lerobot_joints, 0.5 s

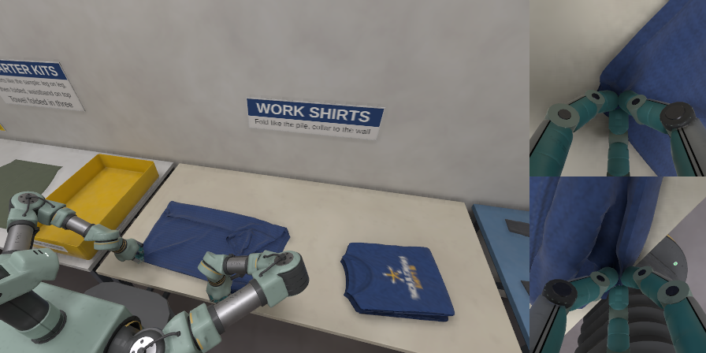R joints 99 49 -124 137 -130 80 57, 330 -225 22, 0 0 -100, -98 -18 0, 3, tips 0 -8 148, 9 6 149, -8 5 148. L joints 99 43 -128 133 -149 76 71, 419 205 18, 31 0 -95, 94 -14 31, 2, tips 0 9 148, 7 -4 148, -8 -4 147. Torso joints 328. Base. Camera -67 -540 1045, 72 22 -66, 26 -97 -4
{"right_j1.pos": 98.8, "right_j2.pos": 49.3, "right_j3.pos": -124.0, "right_j4.pos": 137.3, "right_j5.pos": -129.7, "right_j6.pos": 79.9, "right_j7.pos": 56.9, "right_grip.pos": 2, "right_thumb_x.pos": 0.0, "right_thumb_y.pos": -8.5, "right_thumb_z.pos": 148.3, "right_index_x.pos": 8.5, "right_index_y.pos": 5.9, "right_index_z.pos": 149.2, "right_middle_x.pos": -7.5, "right_middle_y.pos": 5.3, "right_middle_z.pos": 148.2, "left_j1.pos": 99.4, "left_j2.pos": 43.2, "left_j3.pos": -127.8, "left_j4.pos": 133.1, "left_j5.pos": -149.1, "left_j6.pos": 76.3, "left_j7.pos": 71.4, "left_grip.pos": 1, "left_thumb_x.pos": 0.0, "left_thumb_y.pos": 9.2, "left_thumb_z.pos": 148.0, "left_index_x.pos": 7.1, "left_index_y.pos": -3.8, "left_index_z.pos": 148.1, "left_middle_x.pos": -8.5, "left_middle_y.pos": -4.0, "left_middle_z.pos": 147.4, "t1.pos": 327.7, "forward.pos": 0.0, "left.pos": 0.0, "turn_left.pos": 0.0}

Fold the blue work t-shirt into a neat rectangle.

{"right_j1.pos": 107.4, "right_j2.pos": 53.7, "right_j3.pos": -123.7, "right_j4.pos": 135.1, "right_j5.pos": -111.6, "right_j6.pos": 84.2, "right_j7.pos": 46.6, "right_grip.pos": 13, "right_thumb_x.pos": 0.0, "right_thumb_y.pos": 12.5, "right_thumb_z.pos": 136.5, "right_index_x.pos": -18.1, "right_index_y.pos": -10.4, "right_index_z.pos": 130.2, "right_middle_x.pos": 16.4, "right_middle_y.pos": -9.7, "right_middle_z.pos": 130.8, "left_j1.pos": 101.8, "left_j2.pos": 44.2, "left_j3.pos": -126.3, "left_j4.pos": 132.5, "left_j5.pos": -142.7, "left_j6.pos": 76.1, "left_j7.pos": 69.3, "left_grip.pos": 11, "left_thumb_x.pos": 0.0, "left_thumb_y.pos": -11.2, "left_thumb_z.pos": 136.2, "left_index_x.pos": -17.3, "left_index_y.pos": 9.8, "left_index_z.pos": 130.5, "left_middle_x.pos": 14.8, "left_middle_y.pos": 8.7, "left_middle_z.pos": 131.5, "t1.pos": 328.0, "forward.pos": -0.2, "left.pos": 0.0, "turn_left.pos": 0.0}
